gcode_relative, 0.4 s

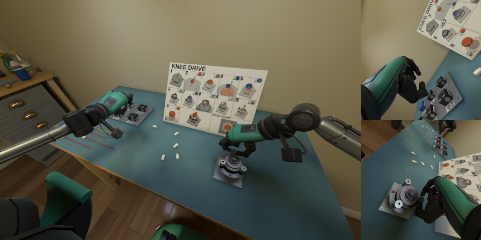R 418 -37 67, -1 -2 -100, 12 99 -2, 8, tips 18 31 107, 18 61 107, 6 45 63, -10 43 56, -22 42 51. L 457 435 141, 63 34 -70, -78 24 -58, 9, tips 18 -30 107, 18 -64 108, 6 -44 74, -10 -40 66, -22 -39 59. Base. Head 22 36. Camera 135 32 453, 67 30 -68, 37 -93 -5

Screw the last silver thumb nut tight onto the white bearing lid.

T1 G91 G1 X-1.6 Y1.8 Z0.4 A0.9 B0.2 C48.5 S7.1
T1 M100 (index) 0.0 -1.1 1.0
T1 M100 (middle) 0.0 -1.2 8.3
T1 M100 (ring) 0.0 -1.9 6.7
T1 M100 (little) 0.6 -2.0 6.0
T2 G91 G1 X0.0 Y0.0 Z0.0 A0.0 B0.0 C0.0 S8.7
